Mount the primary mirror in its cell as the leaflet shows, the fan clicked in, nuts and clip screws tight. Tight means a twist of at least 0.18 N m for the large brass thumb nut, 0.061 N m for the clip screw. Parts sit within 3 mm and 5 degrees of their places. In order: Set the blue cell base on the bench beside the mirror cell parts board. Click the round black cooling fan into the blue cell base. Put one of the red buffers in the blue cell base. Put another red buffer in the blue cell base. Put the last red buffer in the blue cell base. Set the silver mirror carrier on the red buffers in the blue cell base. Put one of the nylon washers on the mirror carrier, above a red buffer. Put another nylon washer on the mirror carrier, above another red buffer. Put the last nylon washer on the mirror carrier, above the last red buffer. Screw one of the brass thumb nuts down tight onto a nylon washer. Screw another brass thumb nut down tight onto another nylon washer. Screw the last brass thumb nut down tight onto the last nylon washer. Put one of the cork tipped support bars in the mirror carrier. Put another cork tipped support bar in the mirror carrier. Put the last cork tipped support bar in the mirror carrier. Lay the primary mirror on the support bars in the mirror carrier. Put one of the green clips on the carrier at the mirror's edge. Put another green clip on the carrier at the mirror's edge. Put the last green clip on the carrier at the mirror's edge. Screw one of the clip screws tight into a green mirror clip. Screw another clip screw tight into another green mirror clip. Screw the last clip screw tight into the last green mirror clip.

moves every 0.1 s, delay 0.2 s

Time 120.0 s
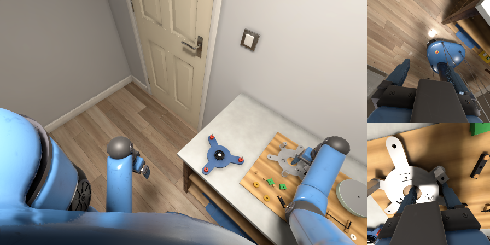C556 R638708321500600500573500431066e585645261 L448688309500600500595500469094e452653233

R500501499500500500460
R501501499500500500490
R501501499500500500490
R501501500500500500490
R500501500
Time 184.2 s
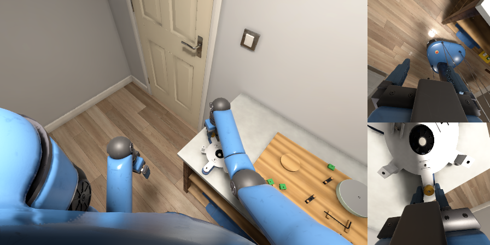C556 R536702362500600500406500467032e546638282 L448688309500600500595500469094e452653233

R500499499500453500500
R500500500500446500500
R500500500500445500500
R500500500500445500500
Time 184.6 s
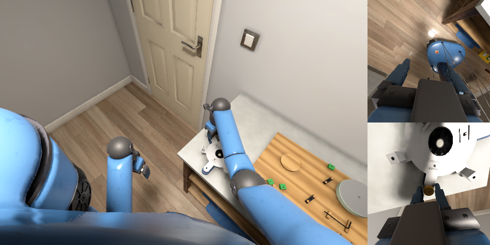C556 R536701361500600500438500421032e546638282 L448688309500600500595500469094e452653233

R500500500500445500500
R500499500500445500500
R500499500500445500500
R500500500500445500500
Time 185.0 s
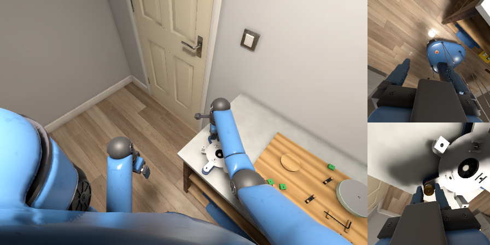C556 R536702361500600500507500400032e546638282 L448688309500600500595500469094e452653233

R500500500500445500500
R500500500500445500500
R500500499500445500500
R500500499500445500500
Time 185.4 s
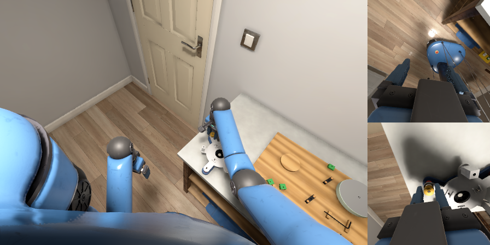C556 R536701362500600500585500448032e546638283 L448688309500600500595500469094e452653233

R500500500500445500500
R500499500500445500500
R501499500500445500500
R500500500500445499500
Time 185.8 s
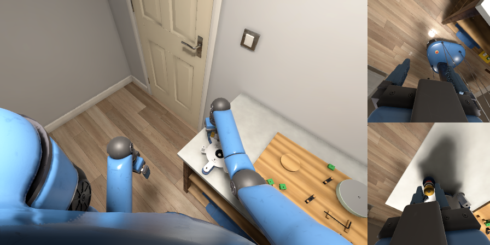C556 R536702362500600500598500519032e546638282 L448688309500600500595500469094e452653233

R500500500500444499500
R500500500500445500500
R500500500500445500500
R500500500500445500500
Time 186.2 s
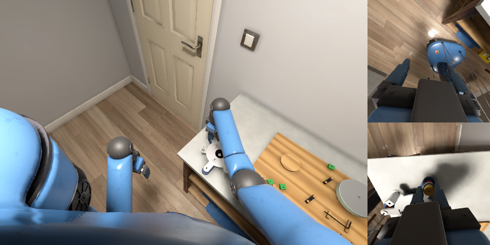C556 R536702361501600500551500586032e546638282 L448688309500600500595500469094e452653233

R500499500500445500500
R500499500500445500500
R500500499500445500500
R500500499500445500500
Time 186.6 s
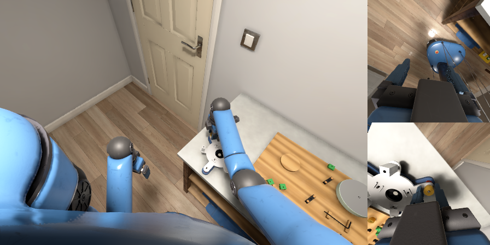C556 R536701362500600500459500591032e546638283 L448688309500600500595500469094e452653233

R500500500500448500468
R500499500500468500500
R500499500
R500500500500499500500
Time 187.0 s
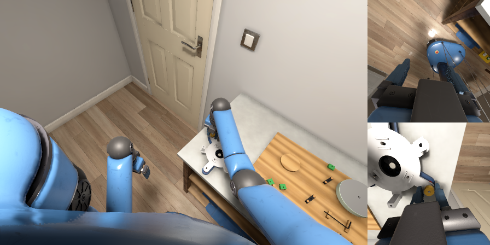C556 R536701361500600500410500544032e546638282 L448688309500600500595500469094e452653233

hold
hold
R500500500500504500500
R500500500500523500500
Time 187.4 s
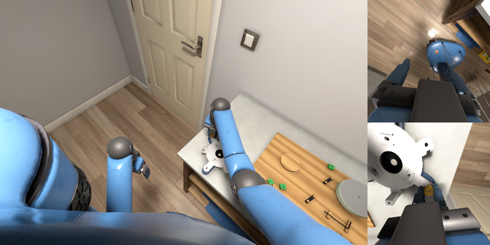C556 R536701362500600500410500543025e546638283 L448688309500600500595500469094e452653233

R500500500500544500500
R500500500500553500500
R500500500500555500500
R500500500500556500500
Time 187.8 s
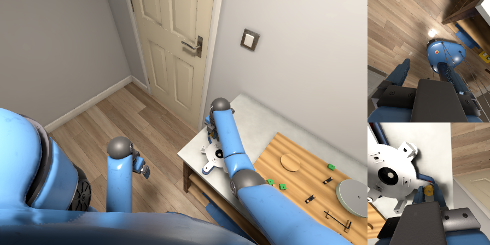C556 R536701361500600500438500578025e546638282 L448688309500600500595500469094e452653233

R500500500500555500500
R501500500500555500500
R501500500500555500500
R500500500500555500500
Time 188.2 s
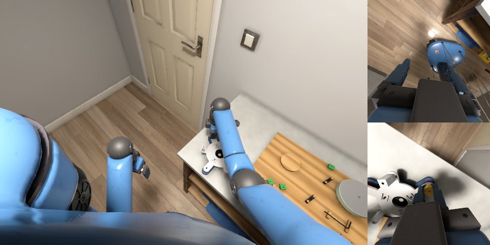C556 R536701362500600500528500596025e546638283 L448688309500600500595500469094e452653233

R500500500500555500500
R500500500500555500500
R500500499500556500500
R500500499500555500500
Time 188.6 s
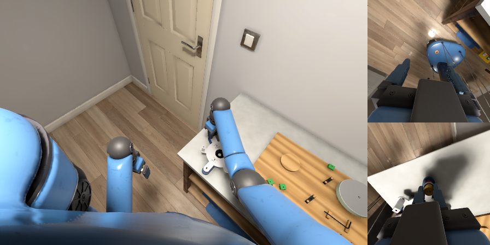C556 R536701362500600500585500553025e546638283 L448688309500600500595500469094e452653233

R500500499500555500500
R500500499500555500500
R500500499500555500500
R500500499500555500500
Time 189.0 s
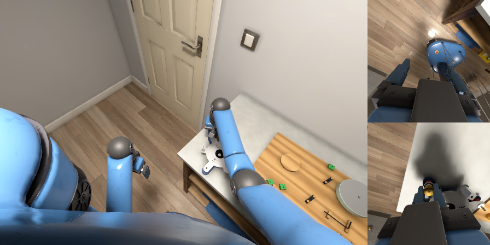C556 R536702361500600500592500461025e546638282 L448688309500600500595500469094e452653233

R500500499500555500500
R500500500500555500500
R500500500500555500500
R500500500500556500500
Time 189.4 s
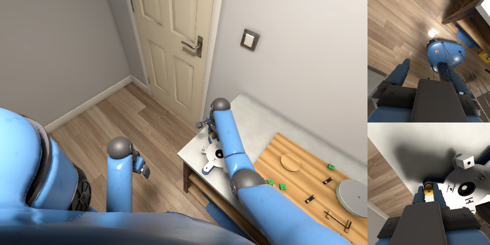C556 R536702361500600500542500409025e546638282 L448688309500600500595500469094e452653233

R500500500500555500500
R500500500500555500500
R500501500500555500500
R500501500500555500500
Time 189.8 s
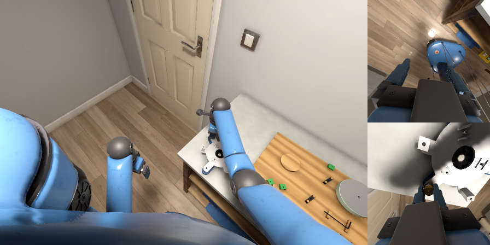C556 R536702362500600500450500413025e546638283 L448688309500600500595500469094e452653233

R500501500500552500514
R500501500500532500507
R500500500500511500500
hold
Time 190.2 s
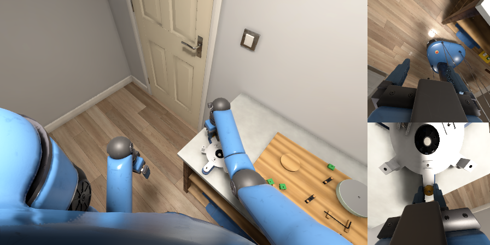C556 R536702362500600500406500465025e546638283 L448688309500600500595500469094e452653233

hold
R500500500
hold
hold
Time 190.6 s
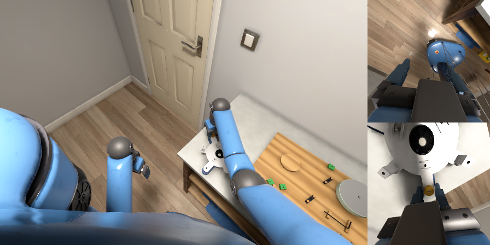C556 R536702361500600500406500467032e546638282 L448688309500600500595500469094e452653233

R500500500500476500500
R500500500500453500500
R500499500500445500500
R500499500500445500500
R500500499500445500500
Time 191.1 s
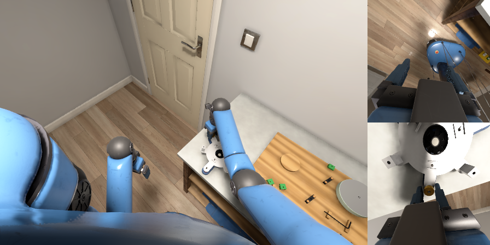C556 R536702362500600500430500428032e546638283 L448688309500600500595500469094e452653233

R500500499500445500500
R500500500500445500500
R500500500500445500500
R500499500500445500500
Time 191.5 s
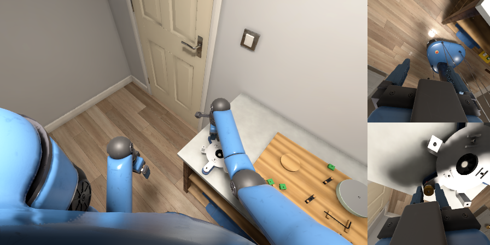C556 R536702361500600500507500400032e546638282 L448688309500600500595500469094e452653233

R500499500500445500500
R500500500500445500500
R500500500500445500500
R500500500500445500500
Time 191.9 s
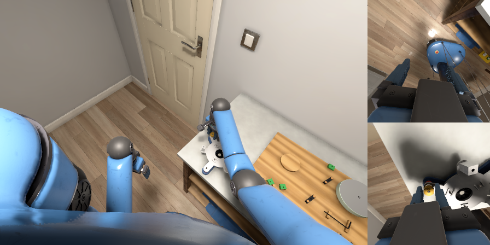C556 R536702361500600500580500439032e546638282 L448688309500600500595500469094e452653233

R500500500500445500500
R500500500500445499500
R500499500500445499500
R500499499500445500500
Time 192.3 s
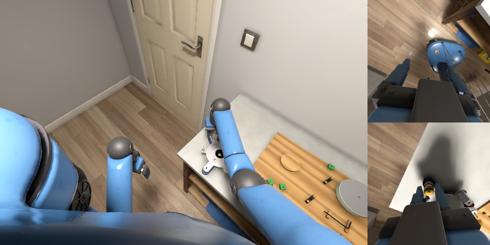C556 R536702362500600500598500519032e546638282 L448688309500600500595500469094e452653233

R500500500500445500500
R500500500500445500500
R500499500500445500500
R500500500500445500500
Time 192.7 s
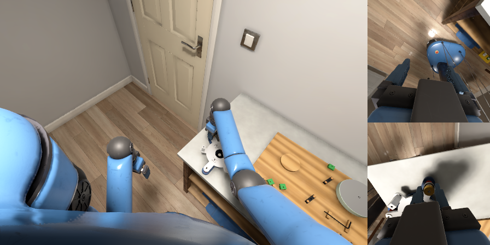C556 R536702361500600500560500580032e546638282 L448688309500600500595500469094e452653233

R500500500500444500500
R500500500500445500500
R500500499500445500500
R500500499500445500500
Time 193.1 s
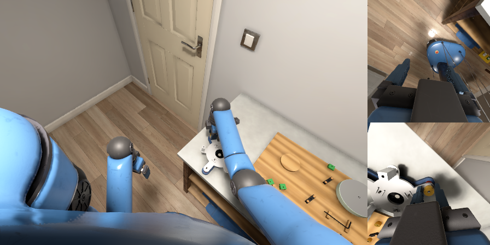C556 R536702362500600500469500595032e546638283 L448688309500600500595500469094e452653233

R500500500501449500468
R500499500501468500500
R500499500500489500500
hold
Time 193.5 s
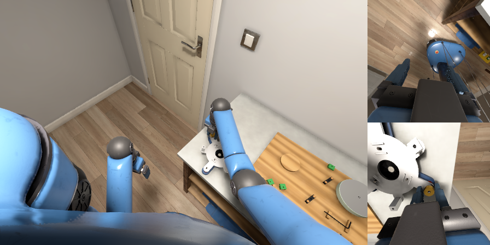C556 R536702362500600500414500551032e546638282 L448688309500600500595500469094e452653233

hold
hold
R500500500500504500500
R500500500500523500500
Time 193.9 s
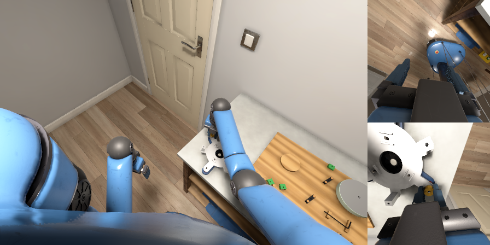C556 R536702362500600500410500543025e546638282 L448688309500600500595500469094e452653233

R500500500500544500500
R500500500500553500500
R500500500500554500500
R500500500500554500500
